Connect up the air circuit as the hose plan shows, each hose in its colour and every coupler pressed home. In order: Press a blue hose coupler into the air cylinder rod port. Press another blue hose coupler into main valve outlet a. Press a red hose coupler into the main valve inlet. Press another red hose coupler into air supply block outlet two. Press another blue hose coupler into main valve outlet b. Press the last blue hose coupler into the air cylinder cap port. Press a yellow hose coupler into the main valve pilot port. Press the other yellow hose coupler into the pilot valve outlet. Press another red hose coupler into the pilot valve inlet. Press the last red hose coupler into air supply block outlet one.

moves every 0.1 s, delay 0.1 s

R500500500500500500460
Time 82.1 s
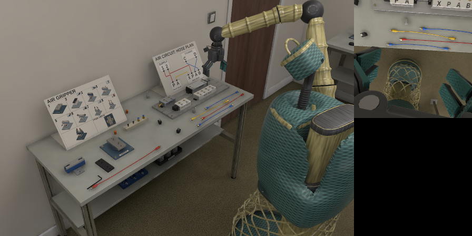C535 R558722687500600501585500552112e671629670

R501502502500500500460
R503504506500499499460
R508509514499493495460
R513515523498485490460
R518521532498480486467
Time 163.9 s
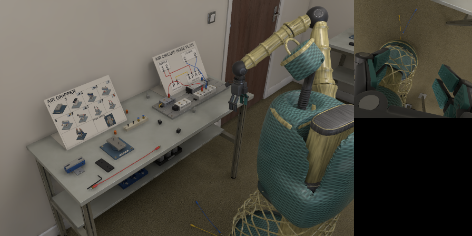C535 R593762659506600494571500570090e688643691

hold
hold
hold
hold
hold
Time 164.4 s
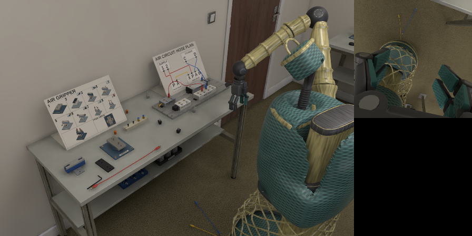C535 R593762659506600494571500570090e688643691

hold
hold
hold
hold
hold
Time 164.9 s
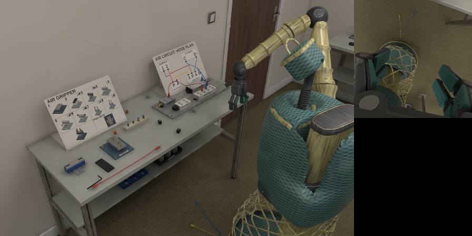C535 R593762659506600494571500570090e688643691

hold
hold
hold
hold
hold
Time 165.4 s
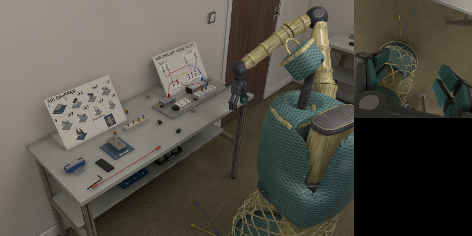C535 R593762659506600494571500570090e688643691

hold
hold
hold
hold
hold
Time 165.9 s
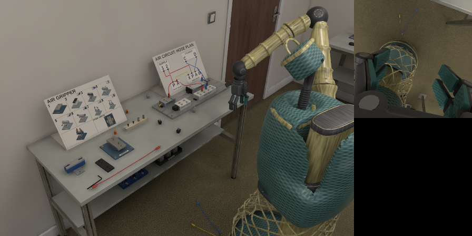C535 R593762659506600494571500570090e688643691

hold
hold
hold
hold
hold
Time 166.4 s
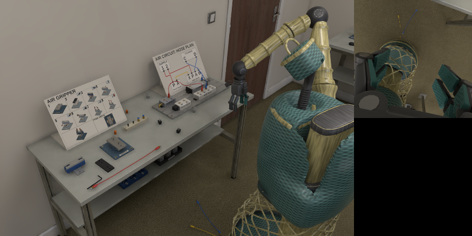C535 R593762659506600494571500570090e688643691

hold
hold
hold
hold
hold
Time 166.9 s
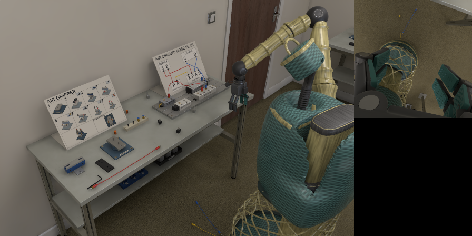C535 R593762659506600494571500570090e688643691

hold
hold
hold
hold
hold
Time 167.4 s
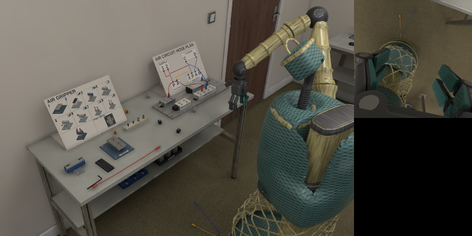C535 R593762659506600494571500570090e688643691

hold
hold
hold
hold
hold
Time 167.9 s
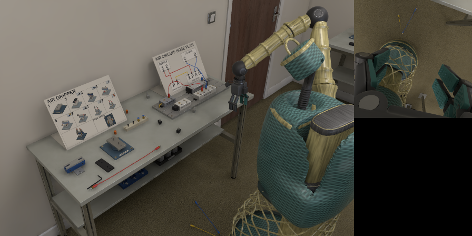C535 R593762659506600494571500570090e688643691

hold
hold
hold
hold
hold
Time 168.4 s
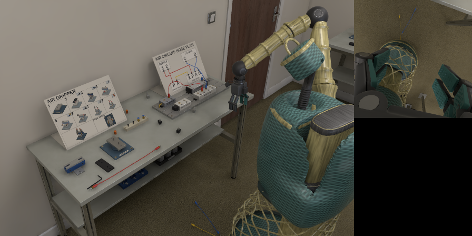C535 R593762659506600494571500570090e688643691

hold
hold
hold
hold
hold
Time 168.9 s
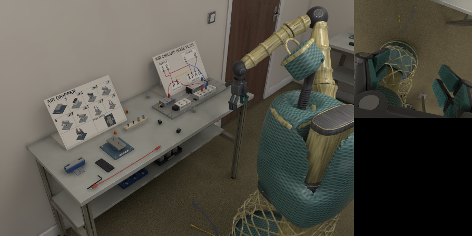C535 R593762659506600494571500570090e688643691

hold
hold
hold
hold
hold
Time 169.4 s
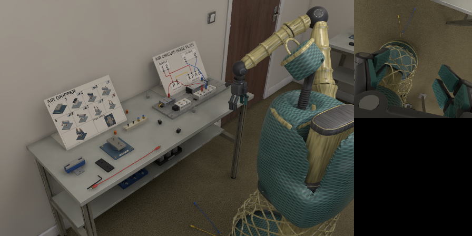C535 R593762659506600494571500570090e688643691

hold
hold
hold
hold
hold
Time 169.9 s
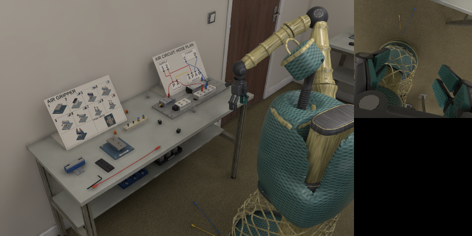C535 R593762659506600494571500570090e688643691

hold
hold
hold
hold
hold
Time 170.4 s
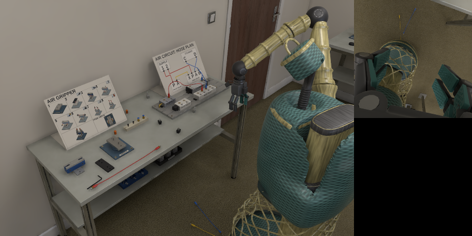C535 R593762659506600494571500570090e688643691

hold
hold
hold
hold
hold
